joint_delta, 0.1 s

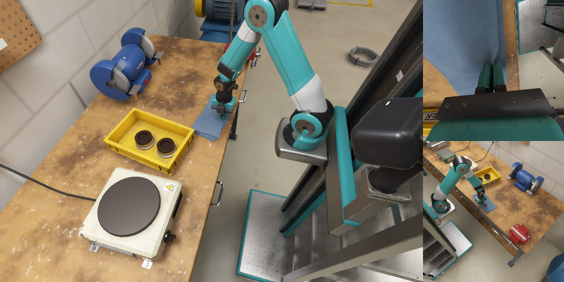R joints 22 34 131 0 16 74, 547 -228 899, 0 0 -100, -99 10 0, 5. Torso joints 704. Camera 416 463 1644, 16 -58 -80, -97 -25 -1

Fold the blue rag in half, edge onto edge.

R501503495499503499501
